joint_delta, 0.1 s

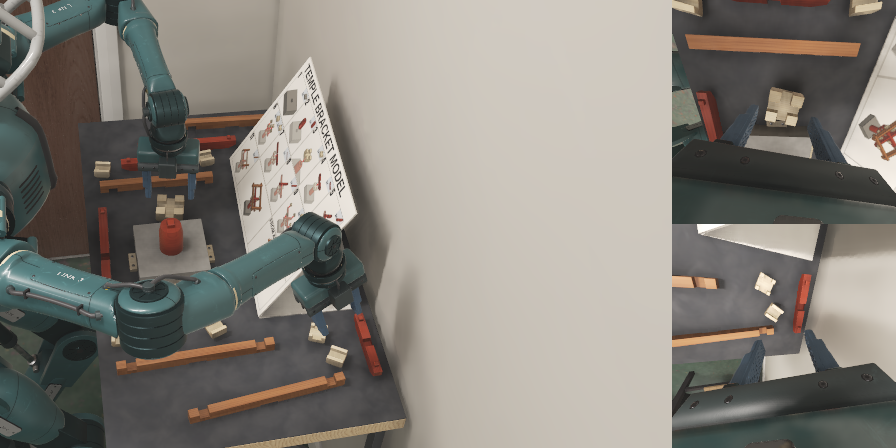R joints 109 42 -116 80 -85 68 -72, 596 -284 978, 27 -4 -96, 91 33 25, 56. L joints 90 38 -97 120 -94 84 -19, 365 112 909, 0 0 -100, 98 -19 0, 70. Torso joints 380. Base. Camera 233 -1152 2200, 24 64 -73, 96 -24 11

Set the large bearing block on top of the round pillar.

R442464512394515461517500 B500500500
